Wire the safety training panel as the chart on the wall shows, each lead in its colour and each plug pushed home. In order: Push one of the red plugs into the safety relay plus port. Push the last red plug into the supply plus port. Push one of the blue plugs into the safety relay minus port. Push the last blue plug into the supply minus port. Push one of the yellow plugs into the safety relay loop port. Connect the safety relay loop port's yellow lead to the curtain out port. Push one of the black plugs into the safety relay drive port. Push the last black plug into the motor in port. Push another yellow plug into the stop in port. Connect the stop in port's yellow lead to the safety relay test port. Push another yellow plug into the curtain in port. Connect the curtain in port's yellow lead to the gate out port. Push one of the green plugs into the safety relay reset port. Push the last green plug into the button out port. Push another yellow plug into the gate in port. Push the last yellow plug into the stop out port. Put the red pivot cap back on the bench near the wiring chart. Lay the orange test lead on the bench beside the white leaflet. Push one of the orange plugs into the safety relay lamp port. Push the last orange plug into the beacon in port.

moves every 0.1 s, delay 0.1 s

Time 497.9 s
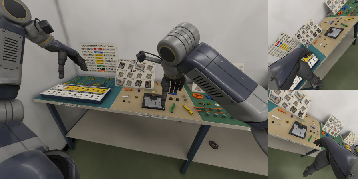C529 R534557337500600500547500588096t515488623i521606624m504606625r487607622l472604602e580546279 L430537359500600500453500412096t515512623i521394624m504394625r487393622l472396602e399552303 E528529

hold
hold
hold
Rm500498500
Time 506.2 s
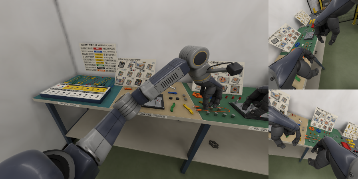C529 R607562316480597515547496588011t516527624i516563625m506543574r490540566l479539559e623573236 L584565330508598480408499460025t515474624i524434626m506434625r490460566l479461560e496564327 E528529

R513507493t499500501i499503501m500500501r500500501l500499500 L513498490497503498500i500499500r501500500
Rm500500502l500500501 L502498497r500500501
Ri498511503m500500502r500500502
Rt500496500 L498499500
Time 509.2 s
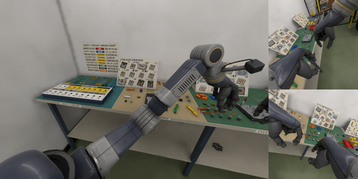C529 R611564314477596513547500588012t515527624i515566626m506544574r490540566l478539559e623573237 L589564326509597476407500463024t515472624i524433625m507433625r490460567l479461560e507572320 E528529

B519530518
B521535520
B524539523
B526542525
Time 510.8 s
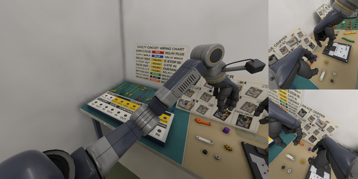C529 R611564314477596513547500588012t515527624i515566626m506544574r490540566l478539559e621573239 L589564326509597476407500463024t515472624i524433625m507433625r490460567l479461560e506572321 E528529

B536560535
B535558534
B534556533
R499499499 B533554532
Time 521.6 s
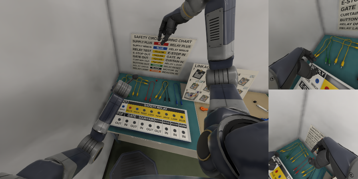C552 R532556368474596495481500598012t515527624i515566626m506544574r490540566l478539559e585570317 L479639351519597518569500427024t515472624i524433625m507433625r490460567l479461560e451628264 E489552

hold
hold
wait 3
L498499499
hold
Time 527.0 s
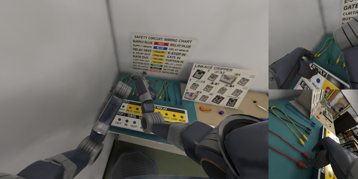C552 R533666358499600495596500470012t515527624i515566626m506544574r490540566l478539559e522618291 L479639351519597518569500428024t515472624i524433625m507433625r490460567l479461560e451628263 E489552

R501521498
R500512499t500504500i500495500
R500505499t500505500i500494500
Ri501494500
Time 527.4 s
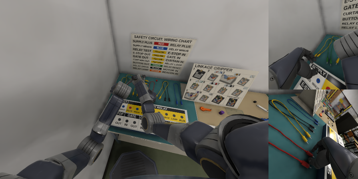C552 R534674357499600494596499472011t515528624i515565626m506544574r490540566l478539559e523618291 L479639351519597518569500428024t515472624i524433625m507433625r490460567l479461560e451628263 E489552

Rt500504500i501492499
R499503500500499501500t500503500i501492499
Rt500503500i501492499
Rt500504500i501493499
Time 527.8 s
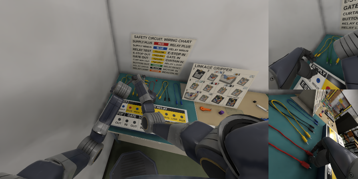C552 R534674358499600494596499472003t515533624i515560626m506543574r490540566l478539559e523618291 L479639351519597518569500428024t515472624i524433625m507433625r490460567l479461560e451628264 E489552

R499503499t501500500i500497499
Rt500503499i501493498m500500499r500500499
Rt501508497i502489496m500500497r500500497l501500497
hold
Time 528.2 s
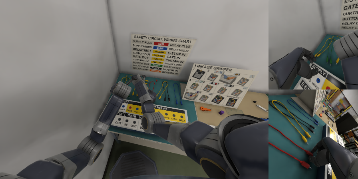C552 R534674358499600495596499473002t515534624i516559626m506543574r490540566l478539559e523618291 L479639351519597518569500428024t515472624i524433625m507433625r490460567l479461560e451628264 E489552

Ri502489497m500500497r500500497
R499501499m500500497r500500497l501501498 L498498498
R499493498501499501500m500500497l501501498 L486492493
R499484497503498501500m500500497r500500497l500500498 L474484487
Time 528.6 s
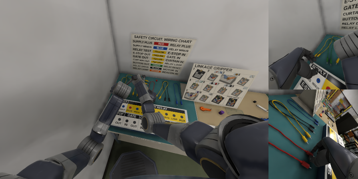C552 R534674358499600495596500473001t515535624i516557626m506544570r490540562l479540556e523619290 L478639350519597518569500428024t515472624i524433625m507433625r490460567l479461560e450628263 E489552

R498475495509496500500t501509498i501491497m500500497r500500497l500500498 L476474479
R498471491514493499500 L487469474500501500500
R498471487516491499500i501492497m500500497r500501498l500501498 L505473477500503500500
R498473486516491500500 L519481484500507499500
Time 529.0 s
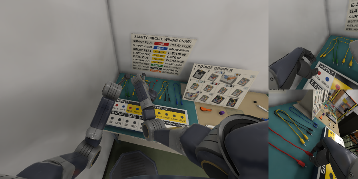C552 R533665356499600507598503479001t515534624i516557626m506544567r490540559l479540553e525624282 L470629343519597518569500427024t515472624i524433625m507433625r490460567l479461560e449629260 E489552

R498476486515492500500 L520489491499512499500
R497478485515492500500t501509497m500501498r500501498l500501499 L515494496499516498500
R496480483516492499500 L512496498499517497500
R495482481516492499500 L512497497499517498500
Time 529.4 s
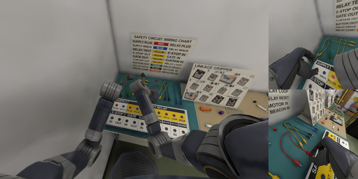C552 R531652350496594534600506495001t515535624i516557626m506545564r490541557l478541552e534632264 L477623338524596513552498415024t515472624i524433625m507433625r490460567l479461560e449629262 E489552

R495484479516491500500r499502499l500500499 L513496497500517498500
R496486478516491500500 L514496498500517497500
R496488478515492499500 L516497498499518497500
R495491478515492499500 L516498499499518498500
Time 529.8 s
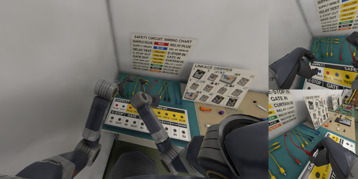C552 R529645342491583555599504510001t515535624i516557626m506545563r490543556l478542551e549635251 L484622337530595504528495404024t515472624i524433625m507433625r490460567l479461560e448628263 E489552

R495494478516491500500 L516498499500517498500
R495495479515492500500 L517498499500517497500
R497497486509495500500 L517499499499517497500
L516499499499517498500
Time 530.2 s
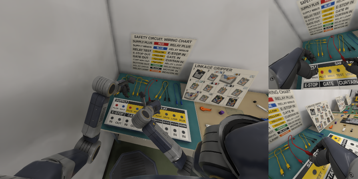C552 R527642334483569570597500523001t515535624i516557626m506545563r490543556l478542551e564633243 L492621337533594495501494400024t515472624i524433625m507433625r490460567l479461560e448627266 E489552

L517499500500517498500
L517500500500517497500
L517500500499517497500
L518499500499517497500
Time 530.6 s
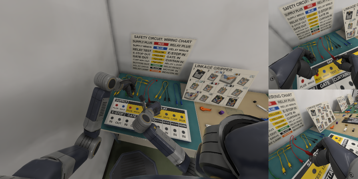C552 R527642333483569571597500523001t515535624i516557626m506545563r490543556l478542551e564633243 L499621337533593484474493404024t515472624i524433625m507433625r490460567l479461560e449625270 E489552

L518499500500517497500
L517500500500517498500
L516501500500517498500
L516501500499517497500
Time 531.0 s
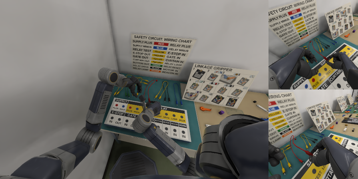C552 R527642333483569571597500523001t515535624i516557626m506545563r490543556l478542551e564633243 L507621337531592475449494414024t515472624i524433625m507433625r490460567l479461560e450621275 E489552

L515501501499517497500
L514501501500517498500
L514501500500517498500
L513501500500517497500
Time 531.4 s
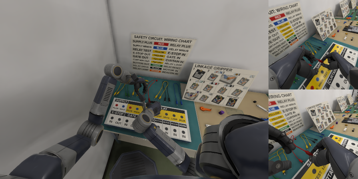C552 R527642333483569571597500523001t515535624i516557626m506545563r490543556l478542551e564633243 L514622338526590466428495431024t515472624i524433625m507433625r490460567l479461560e452616281 E489552

L511501500500517497500
L509501500499517498500
L508501500499517498500
L507501501500517497500
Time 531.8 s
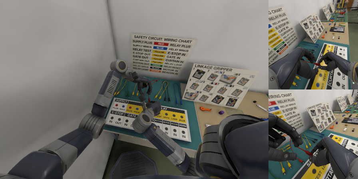C552 R527642333483569571597500523001t515535624i516557626m506545563r490543556l478542551e564633243 L519623338519589459412497453024t515472624i524433625m507433625r490460567l479461560e455610288 E489552

L505501500500517497500
L502500499500515498500
L501499499500509499500
hold
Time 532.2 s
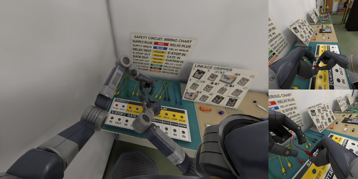C552 R527642333483569571597500523001t515535624i516557626m506545563r490543556l478542551e564633242 L520623338512588455403500474024t515472624i524433625m507433625r490460567l479461560e457604292 E489552

hold
hold
L505506503498499500500
L510512506496499499500
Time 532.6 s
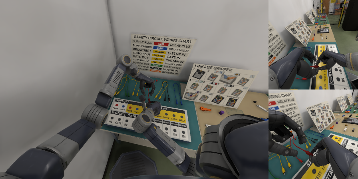C552 R527642333483569571597500523001t515535624i516557626m506545563r490543556l478542551e564633243 L521623338511588454403500476024t515472624i524433625m507433625r490460567l479461560e458602293 E489552

L509515505496500499500
L506517503498499499500
L503518500499499499500
L500519497
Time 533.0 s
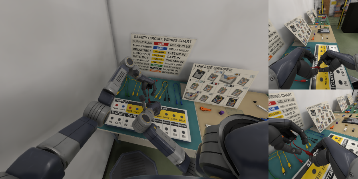C552 R527642333483569571597500523001t515535624i516557626m506545563r490543556l478542551e564633242 L524630340513585450403500476024t515472624i524433625m507433625r490460567l479461560e460600294 E489552

L499516496
L500513495t500496500i500505500m500505500
L500508496t500495500
L500504497t500495500i500506500m500506500
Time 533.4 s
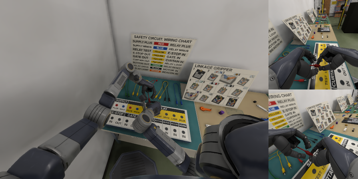C552 R527642333483569571597500523001t515535624i516557626m506545563r490543556l478542551e564633242 L525638339513585449403500475020t515471624i524436626m507436626r490460567l479461560e461603292 E489552

Lt500495500i500506500m500506500
Lt500496500i500506500m500506500
L499499498t500498500i500506500m500506500
R499499499 Lt500501500i500506500m500506500
